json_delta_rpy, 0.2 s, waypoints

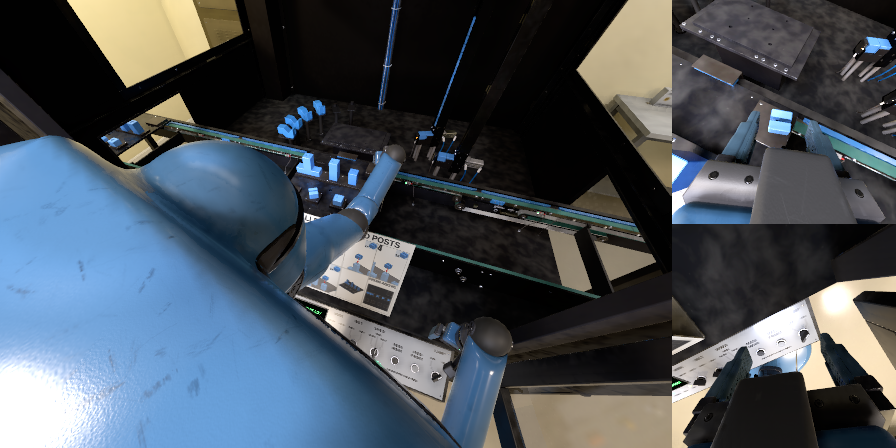R 407 -67 113, 8 3 -100, 26 -97 0, 94. L 752 555 243, 52 57 -64, 74 -67 0, 64. Base. Head 51 53. Camera 78 58 854, 38 47 -80, 77 -63 0

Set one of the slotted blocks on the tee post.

{"right": {"position": {"x": -0.1, "y": 0.2, "z": 0.2}, "rotation": {"roll": 0.0, "pitch": -0.1, "yaw": -0.4}}, "left": {"position": {"x": -1.0, "y": 0.2, "z": -0.7}}, "base": {"forward": 0.2, "left": -0.3, "turn_left": 0.0}, "head": {"pan": -0.4, "tilt": 0.0}}
